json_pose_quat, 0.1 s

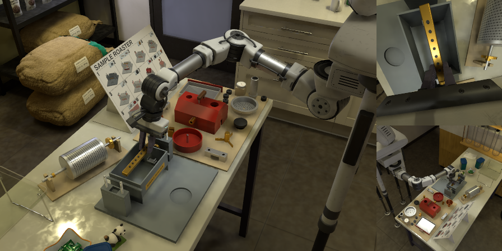R 691 380 123, 10 19 -98, 99 12 12, 19. Base. Camera 67 1081 947, 43 -66 -62, -84 -55 0
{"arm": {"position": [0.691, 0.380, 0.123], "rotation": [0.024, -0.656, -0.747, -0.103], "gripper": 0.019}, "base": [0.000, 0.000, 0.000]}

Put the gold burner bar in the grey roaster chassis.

{"arm": {"position": [0.691, 0.380, 0.116], "rotation": [0.025, -0.656, -0.747, -0.104], "gripper": 0.000}}
